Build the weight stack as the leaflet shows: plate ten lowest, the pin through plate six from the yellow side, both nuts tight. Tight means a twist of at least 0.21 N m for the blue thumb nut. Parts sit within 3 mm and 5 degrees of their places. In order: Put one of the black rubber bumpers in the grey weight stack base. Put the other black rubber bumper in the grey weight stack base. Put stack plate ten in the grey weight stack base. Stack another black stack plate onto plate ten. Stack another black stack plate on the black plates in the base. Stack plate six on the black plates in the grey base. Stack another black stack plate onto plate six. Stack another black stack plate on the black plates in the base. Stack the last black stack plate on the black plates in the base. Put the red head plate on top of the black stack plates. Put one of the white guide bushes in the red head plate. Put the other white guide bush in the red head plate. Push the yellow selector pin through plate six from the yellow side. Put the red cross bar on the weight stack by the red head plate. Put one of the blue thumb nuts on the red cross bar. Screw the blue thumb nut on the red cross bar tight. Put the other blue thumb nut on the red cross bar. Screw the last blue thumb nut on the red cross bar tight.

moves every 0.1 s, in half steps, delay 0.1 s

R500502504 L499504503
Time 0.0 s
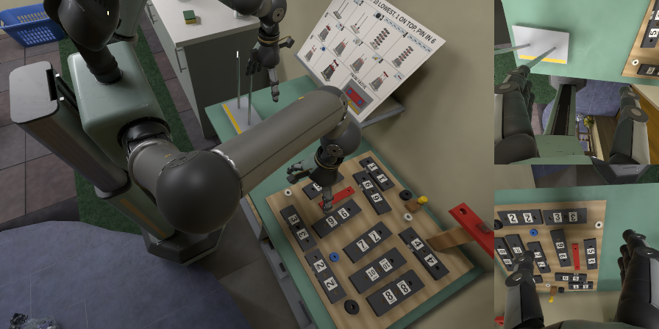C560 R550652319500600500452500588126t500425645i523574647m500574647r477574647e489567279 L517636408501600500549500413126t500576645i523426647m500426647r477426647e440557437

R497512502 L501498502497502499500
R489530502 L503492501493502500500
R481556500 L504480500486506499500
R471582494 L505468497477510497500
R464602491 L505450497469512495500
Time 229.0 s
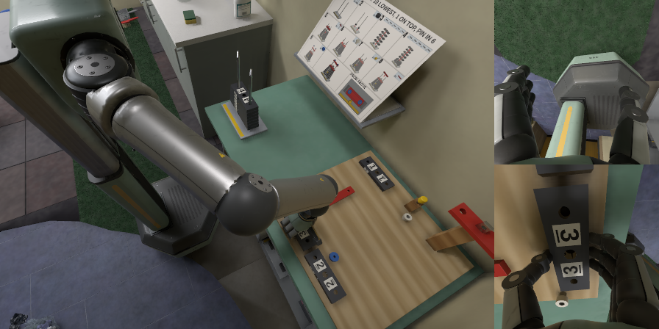C560 R551709308498600499411498455049t500457645i523524647m500523647r477524647e502589281 L344808459489598482597514522126t500576645i523426647m500426647r477426647e363663468

R485424560
R484424578
R479428585
R480430587
R478430588
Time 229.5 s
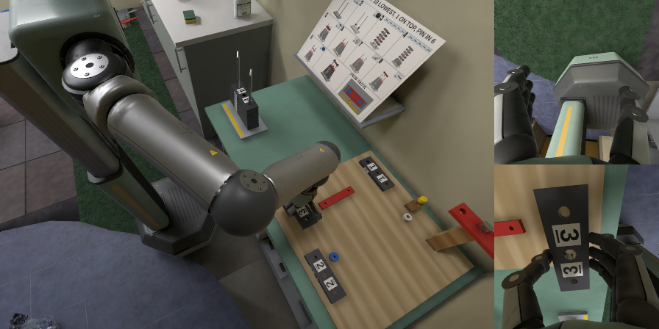C560 R547691326498600499411498455049t500457645i523524647m500523647r477524647e504583282 L343808459490598482597514522126t500576645i523426647m500426647r477426647e363663468

R478432588
R477432591
R477432591e525468538
R476430592e527456549
R475432590501502497500e525442557
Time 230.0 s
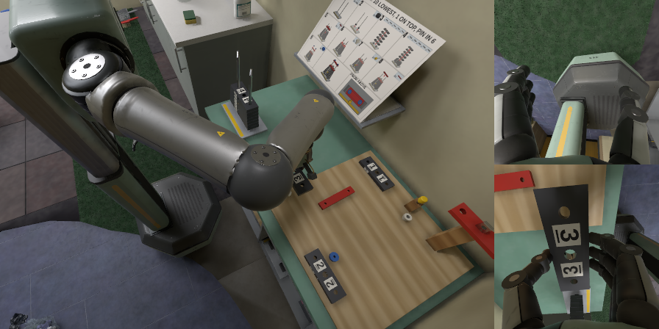C560 R541673350498600500411498455049t500457645i523524647m500523647r477524647e510576293 L344808459490598482597514522126t500576645i523426647m500426647r477426647e363663467

R475434587e522440559
R477432586e517438560
R476432584e513438564
R476430584e508434568
R477430586e503432571
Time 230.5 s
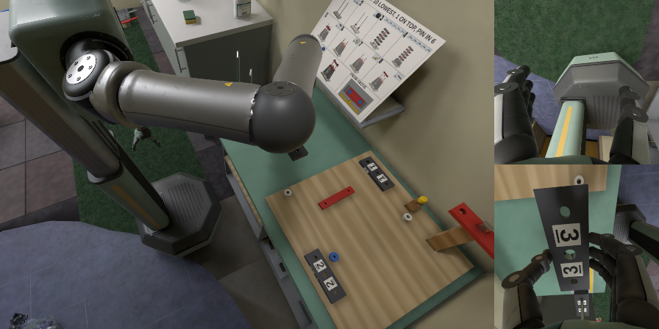C560 R536656373499600500410499456049t500457645i523524647m500523647r477524647e515560311 L343808459490598482597514522126t500576645i523426647m500426647r477426647e363663468

R477430586e499440568
R476432584e494442567
R475434583e488440570
R473438584e487448571
R471444588e481450577
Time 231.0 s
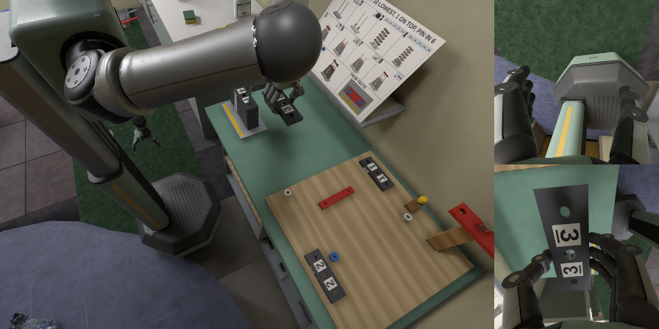C560 R530639396499600500410499456049t500457645i523524647m500523647r477524647e514546330 L344808459490598482597514522126t500576645i523426647m500426647r477426647e363663467

R469450591e476450580
R465458593e476462580
R461466598e478476583
R459478599e477486586
R455486600e474492588
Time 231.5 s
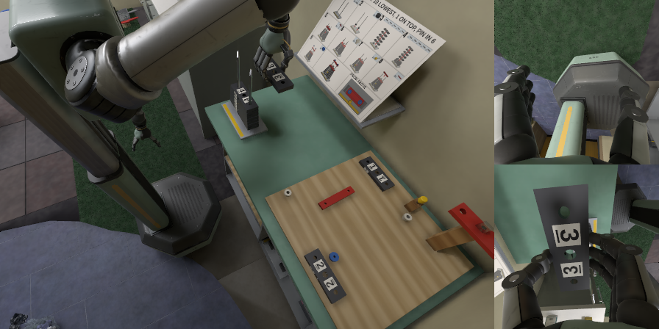C560 R522629421499600500410499456049t500457645i523524647m500523647r477524647e508539354 L344808459490598482597514522126t500576645i523426647m500426647r477426647e363663468

R452496599501502497500e471500588
R452504594e470506586
R460508578502500499500e472508570
R468506559e477506551
R480502533e485502530
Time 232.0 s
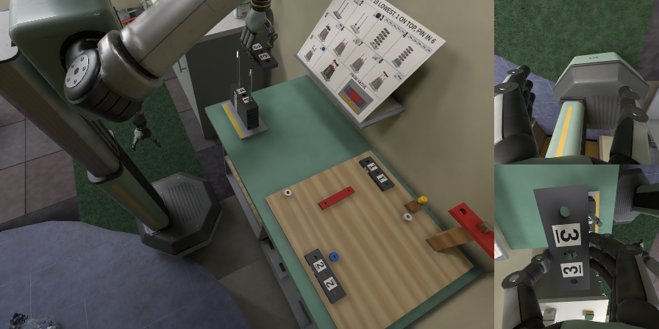C560 R511630445500600500410500456049t500457645i523524647m500523647r477524647e501542375 L343808459490598482597514522126t500576645i523426647m500426647r477426647e363663468

R491498512e492496510
R498496501e496494500
Re496492498
hold
hold
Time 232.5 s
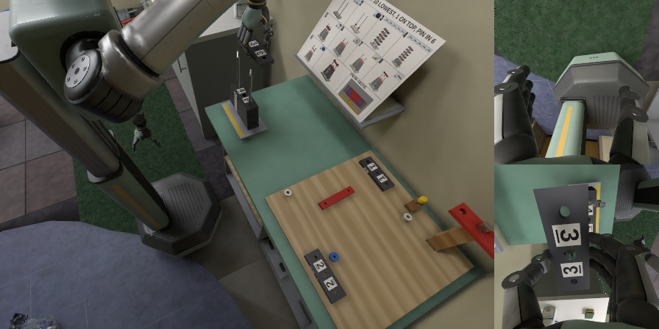C560 R509631449500600500410500456049t500457645i523524647m500523647r477524647e500542377 L343808459490598482597514522126t500576645i523426647m500426647r477426647e363663468

R496494498501500497500
hold
R490496495
R479496489
R463496481
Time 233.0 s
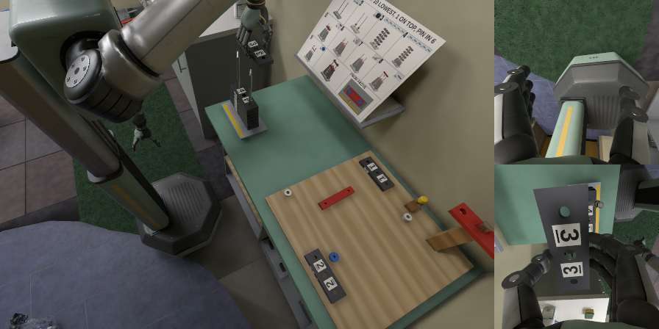C560 R507631448500600500410501456049t500457645i523524647m500523647r477524647e501542376 L343808459490598482597514522126t500576645i523426647m500426647r477426647e363663468

R451498473
R452502475i500485495m500486495r500485496
R464510482
R480520491
R491528496
